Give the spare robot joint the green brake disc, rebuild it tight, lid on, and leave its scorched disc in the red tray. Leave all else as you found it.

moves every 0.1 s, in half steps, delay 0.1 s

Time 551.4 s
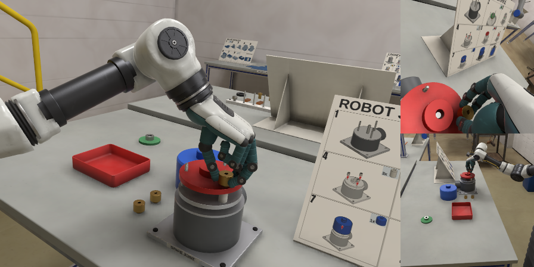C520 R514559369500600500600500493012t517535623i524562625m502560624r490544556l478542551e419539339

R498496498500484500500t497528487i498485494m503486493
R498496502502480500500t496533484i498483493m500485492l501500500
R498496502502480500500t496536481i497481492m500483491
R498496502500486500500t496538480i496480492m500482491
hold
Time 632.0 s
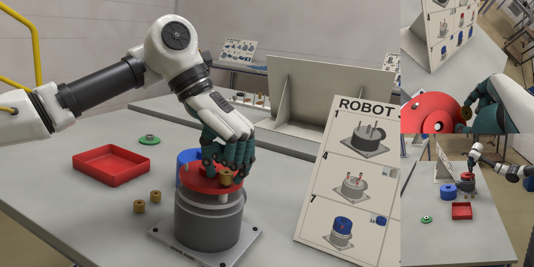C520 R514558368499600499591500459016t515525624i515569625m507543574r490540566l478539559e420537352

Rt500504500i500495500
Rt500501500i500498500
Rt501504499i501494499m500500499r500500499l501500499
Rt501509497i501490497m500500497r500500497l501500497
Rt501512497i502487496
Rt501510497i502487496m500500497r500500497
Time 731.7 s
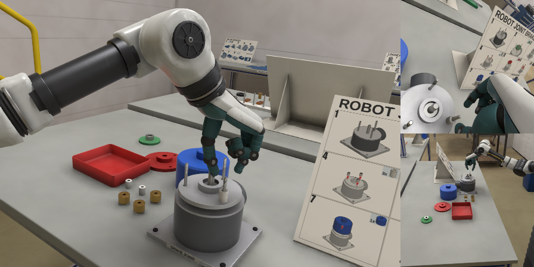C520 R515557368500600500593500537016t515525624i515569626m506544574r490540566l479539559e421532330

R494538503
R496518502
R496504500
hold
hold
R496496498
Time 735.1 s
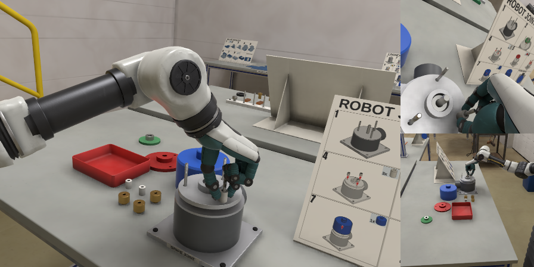C520 R515566368500600500593500537002t515534624i516558625m506544571r490540562l479540556e419536329

Rm500500497r500500497l500500498
hold
Rt500506498m500500497r500501497l500501498
hold
Rm500500497l500501498
Rr499501499
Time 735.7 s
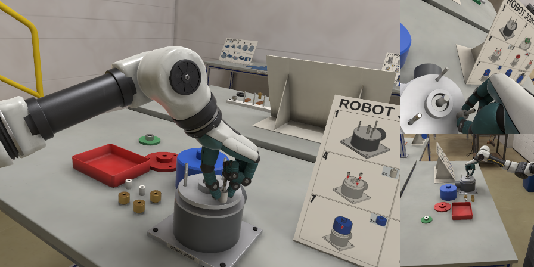C520 R514566368500600500593500537003t515534624i516559625m506544565r490541557l479541552e419536329

hold
Rm500501498r500501499l500501499
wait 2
R496492500
R496490500
R496488500
R494488499
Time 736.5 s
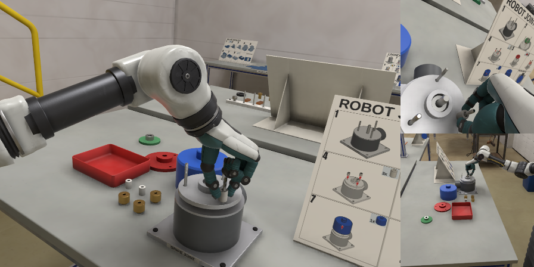C520 R514566368500600500593500537003t515534624i516558625m506545562r490542556l478542551e419536329

R496484498
R496482498
R496478498
R496478500
R494480501
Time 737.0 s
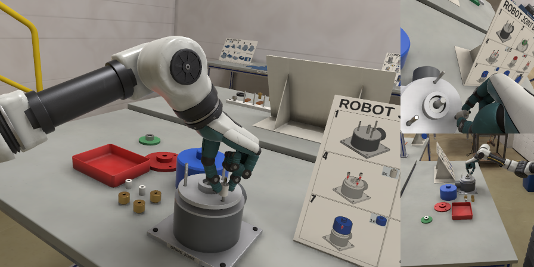C520 R515562368500600500593500537003t515534623i516559625m506545562r490542556l478542551e419535328

R494482501
R494480501t500506499i502491497r499501499
R494480501
R494478501
R494480499
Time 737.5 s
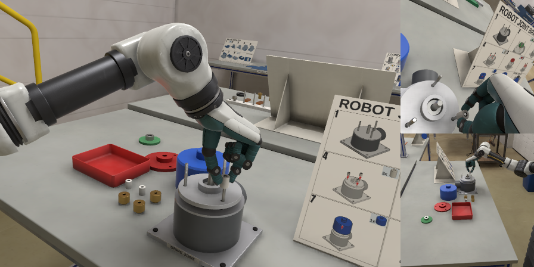C520 R514559368500600500593500537003t514534624i516559625m506545562r490543556l478542551e420534329

R494478499
R496480498t501504499i500492497m500500501r500500501
R496480500t501503499l500499501
R496480498i501493498m500499502
R496480498t501506498i501492498r500500501
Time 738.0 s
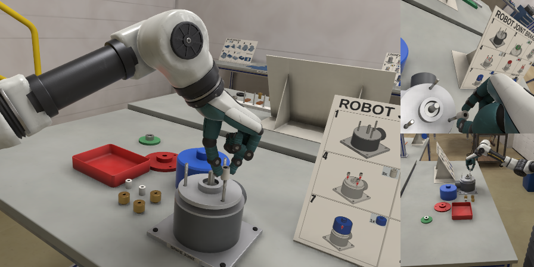C520 R514555369500600500593500537004t515533624i516558625m506545563r490543556l478542551e421532329

R498480498t501508498
R498480500t501509498m500501499r500500499
R498482500t501508498i501492497
R498486500t501506499i501493498r500500499
R496492498t501504499i501494498m500500501r500500501
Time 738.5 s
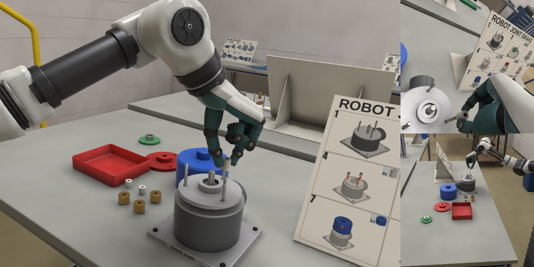C520 R514551368500600500593500537003t515533624i516558625m506545563r490543556l478541551e422531331

Rt501503499i501496499m500499502r500499502l501500501
Rt500503499i500497499m500499504r500499503l501499502
Rt500503499i500498499m500499504r500499503l501499503
R489496507m500500504r500499503l501499503
R474496521t500505499i501496499
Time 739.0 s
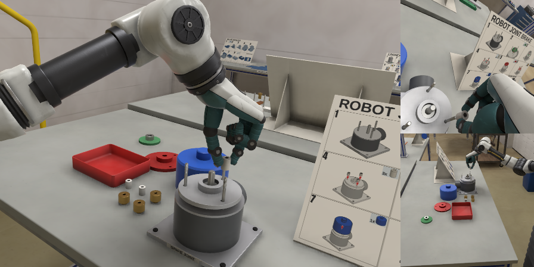C520 R514551368500600500593500537004t515532624i516558625m506544567r490541560l479540554e422531331

R456496537t500508498i501492498m500501500r500501500l500501500
R443494548m500500497r500501498l500501498
R435494553t501508498i501491497r500501497
R433496555t501506499i501493498m500500497l500501498
R433500555500494502500t501504499i501495498m500500499l500500499
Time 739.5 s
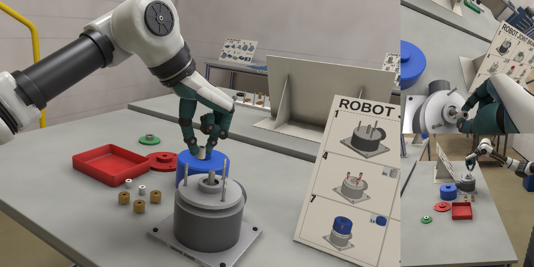C520 R503550379501600500593500537003t515533624i516557625m506544566r490542559l479541553e419535328

R431500553500486502500i501496499m500500501l500500501
R431500551500480502500t500503499i500497499m500499502r500499502
R429504552500476500500i500498499m500499503l501499502
R429512550500476502500t500502499m500500503r500499503l501499502
R428518548500476502500m500500503l501499502
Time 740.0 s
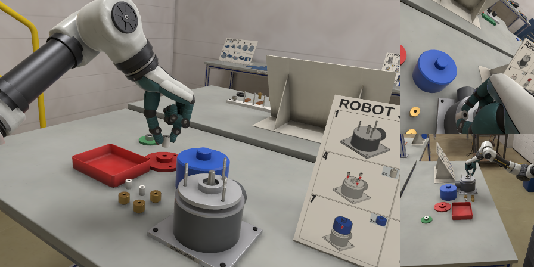C520 R486552392500600499587500550004t515532624i516558625m507543568r490541560l479540554e416541327

R430522545502480502500t501506499i501494499
R432530541502486500500t501509498i501492498m500500498r500501499l500500499
R435536535500492500500m500500497r500500497l500500498
R439546528t500507498m500500497
R442550524t500505499i501494498m500500497r500501498l500501498
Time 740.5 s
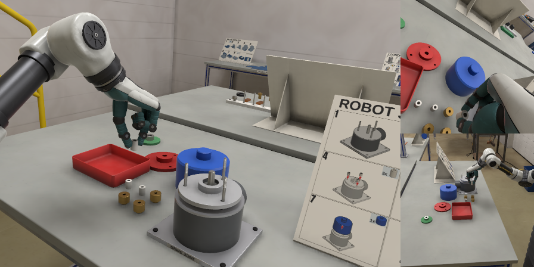C520 R469560402500600500580500560003t515533624i516558626m507544567r490541560l479540554e410549329

R444552520t500504499i501495498m500500499l500501499
R448556517t500503499i500496499m500500501r500500501l500501500
R455564517i500497499r500499502l500500502
R471572513t500503499m500500503r500499503
R489568507i500497499l501499502
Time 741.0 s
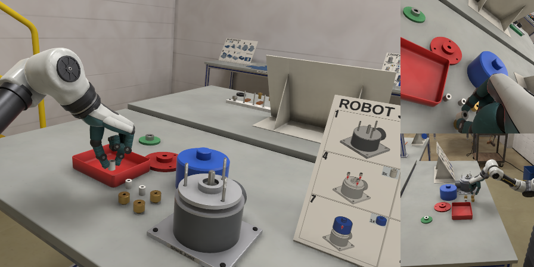C520 R457575407500600500580500561003t515533624i516558625m507544567r490541560l478541554e398563333

R498560500t500502500m500500503r500500502l501499502
R498548498t501505499i501496499
R496534500t501507499i501495499m499500500r500500499l500500499
Rt501505499i501496499m500500498
Rt500503499
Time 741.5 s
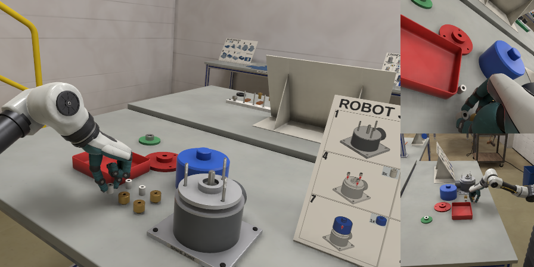C520 R457589407499600500580501561003t515533624i516558626m506544570r490541561l479540556e391568333

Ri500496499m500500499l500500501
R498496500t500502499i500497499m500500501r500500501
Rr500500502
Ri500498499m500500502l500500501
hold
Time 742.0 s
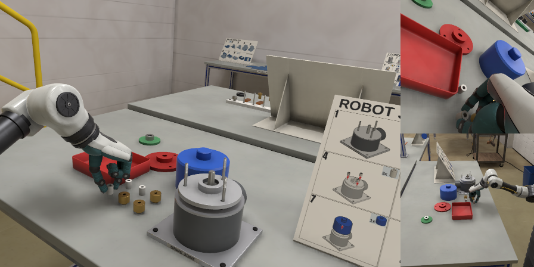C520 R457589407499600500580501561004t515532624i516558626m507544569r490541562l479540556e390568333

R500496502i500497499
Rt501507498i501494498
Rt501509498i502491498m500500497r500501498l500501498
Rt501509498r500500497l501501498
Ri501491497m500500497r500500497l501501498
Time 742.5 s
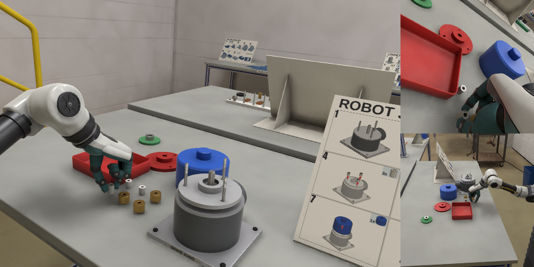C520 R457588407499600500580501561003t515533624i516558626m507544569r490541562l478540556e391568333

Rt500506499i500494498m500500497r500500497l500501498
R496500500t500504499i500495498l500500498
R496502502t500504499i500497499m500500499r499501500l500499500
R496502502t500503499m500500502r500500502
R498502504i500497499m500500503l500499502
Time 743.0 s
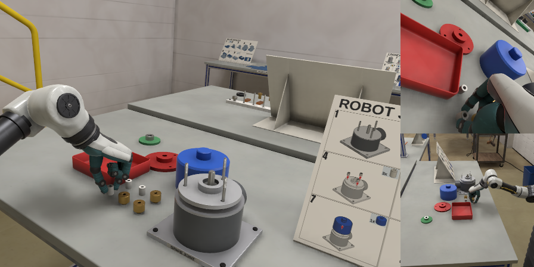C520 R457589407499600500580501561003t515532625i516558626m507544566r490542559l479540553e390569334

R498502502i500498499m500500503r500499502l500500502
R498502502t500502499m500500503r500499502l500500502
R498502502r500500502
Rr500500502l501500502
R496500502t501507498i501494498r500500501l501500501
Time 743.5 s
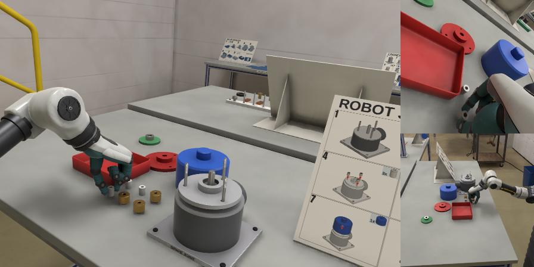C520 R457591408499600500580501561004t515532624i516558625m507544570r490541562l478540556e389569335

R496500502t501510498i501492498m500500497r500501498l500500498
R496502500i501491498r500500497
R498502500m500500497l500500498
R496502500t500507498i501492497m500500497r500500497l500501498
R498496500t500505499i501495498
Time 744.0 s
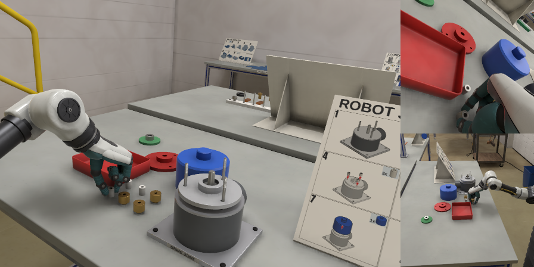C520 R457591408500600500580500561003t515533624i516557626m507544567r490541560l479540555e389570335

Rr500501499
Rt501505499m499500500
Rm500500501
hold
hold
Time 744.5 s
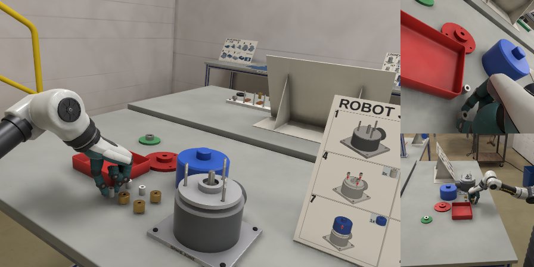C520 R457591408499600500580501561003t515533625i516558625m506544566r490542559l478541553e389570335

Rt500503499i500497499
Rt500501500i500499500
Rt500498500i500502500
Rt500496500i500504500
Rt500491500i499510500m500500501r500500501l500499501
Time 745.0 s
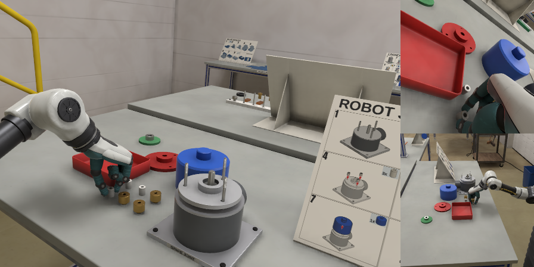C520 R457591408499600500580501561005t515531625i516559626m507544566r490542559l478541553e389570335

Rt500493500m499500502r500499504l500500502
Rt500497500m499501504r500499505l500500503
Rr500499505l500500503
Rm500501503r500499503
Rm500500502r500500502l500500502
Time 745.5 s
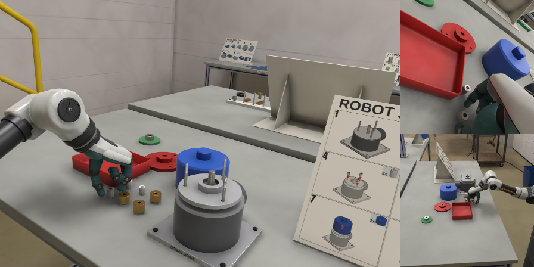C520 R457591408499600500580501561017t515525625i515569626m506545570r490540564l478540557e389570335

Rm500500502l501499503
Rm500500502
Rm500500502
hold
Rm500499501
Rm500499501
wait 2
R496488500
R496478500
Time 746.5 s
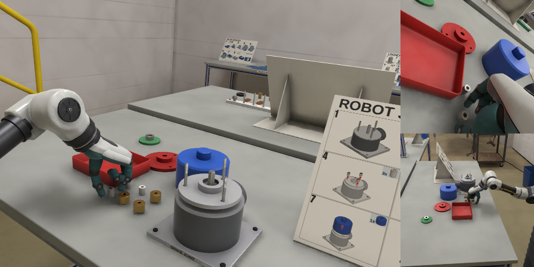C520 R457591408499600500580501561016t515525625i515569626m506543574r490540566l479539560e389570335

R496472500
R498472500
R498472500
R500472498
R498480498
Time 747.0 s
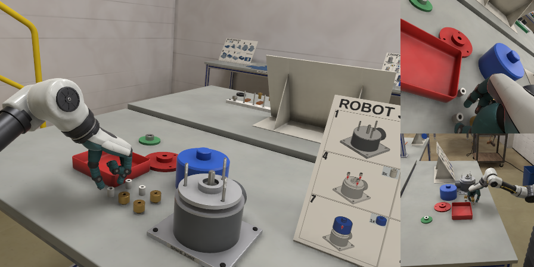C520 R456586408500600500580501560016t515525625i515569626m506543574r490540566l479539560e391568335

hold
hold
R498496502
hold
R500488500
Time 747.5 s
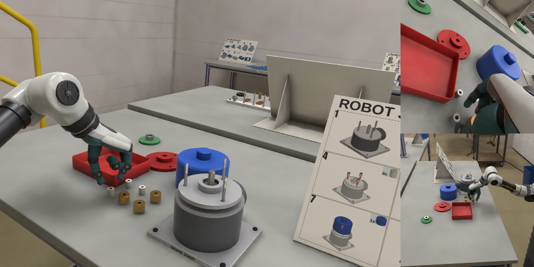C520 R457584408499600500580501561016t515525625i515569626m506543574r490540566l479539560e392568335

R506474499
R512456501
R516444502
R518438502
R518440502
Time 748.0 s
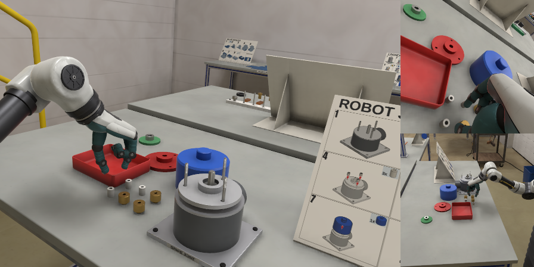C520 R459575408500600500580501561016t515525625i515569626m506543574r490540566l479539560e396565336

R516448502
R510458501
R504468500
hold
hold
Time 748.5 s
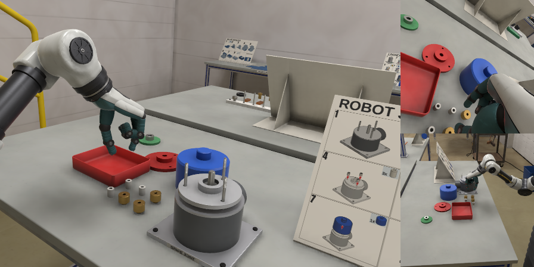C520 R463565408499600500580501561016t515525625i515569626m506543574r490540566l479539560e403559339

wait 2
R498496500
Rt500497501i500504501m500500504
Rt500486502i502516502m499504521
Rt500473501i505527501m498525543
Rt500468498i504528498m499550545
Rt500476496i507521496m501557528
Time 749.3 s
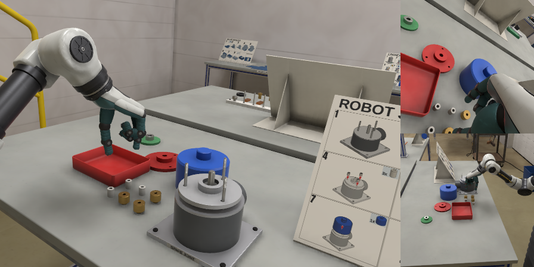C520 R463565408499600500580501561039t515512627i517585628m505547597r490540566l479539560e403559339

Rm502538508
Rm501519500
R496496500
hold
hold
